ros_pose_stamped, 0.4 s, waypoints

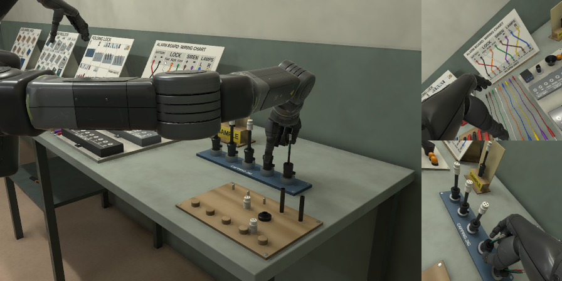R 588 -375 862, -14 12 -98, 85 53 -6, 20, tips 15 23 125, 15 72 126, 6 43 74, -10 41 65, -21 39 59. L 439 361 1104, 0 0 -100, -100 0 0, 96, tips 15 12 123, 21 -106 124, 4 -106 125, -13 -107 122, -28 -104 102. Base. Camera -113 -926 1197, 64 70 -32, 74 -68 0
right_pose: {position: {x: 0.5876, y: -0.3747, z: 0.8620}, orientation: {x: -0.486, y: -0.869, z: -0.019, w: 0.093}}
right_gripper: {position: 0.0201}
right_thumb: {thumb_x: 0.0146, thumb_y: 0.0225, thumb_z: 0.1246}
right_index: {index_x: 0.0149, index_y: 0.0719, index_z: 0.1256}
right_middle: {middle_x: 0.0061, middle_y: 0.0434, middle_z: 0.0736}
right_ring: {ring_x: -0.0099, ring_y: 0.0407, ring_z: 0.0652}
right_little: {little_x: -0.0214, little_y: 0.0394, little_z: 0.0591}
left_pose: {position: {x: 0.4387, y: 0.3610, z: 1.1041}, orientation: {x: 0.707, y: -0.707, z: -0.001, w: 0.000}}
left_gripper: {position: 0.0960}
left_thumb: {thumb_x: 0.0150, thumb_y: 0.0120, thumb_z: 0.1231}
left_index: {index_x: 0.0211, index_y: -0.1057, index_z: 0.1242}
left_middle: {middle_x: 0.0040, middle_y: -0.1062, middle_z: 0.1253}
left_ring: {ring_x: -0.0126, ring_y: -0.1069, ring_z: 0.1215}
left_little: {little_x: -0.0281, little_y: -0.1044, little_z: 0.1022}
base: {forward: 0.0000, left: 0.0000, turn_left: 0.000}

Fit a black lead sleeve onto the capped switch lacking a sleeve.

right_pose: {position: {x: 0.5869, y: -0.3754, z: 0.8793}, orientation: {x: -0.486, y: -0.869, z: -0.019, w: 0.093}}
right_gripper: {position: 0.0205}
right_thumb: {thumb_x: 0.0145, thumb_y: 0.0220, thumb_z: 0.1246}
right_index: {index_x: 0.0148, index_y: 0.0714, index_z: 0.1255}
right_middle: {middle_x: 0.0061, middle_y: 0.0433, middle_z: 0.0743}
right_ring: {ring_x: -0.0099, ring_y: 0.0407, ring_z: 0.0656}
right_little: {little_x: -0.0214, little_y: 0.0386, little_z: 0.0597}
left_pose: {position: {x: 0.4389, y: 0.3610, z: 1.1041}, orientation: {x: 0.707, y: -0.707, z: -0.001, w: 0.001}}
base: {forward: 0.0000, left: 0.0001, turn_left: 0.000}
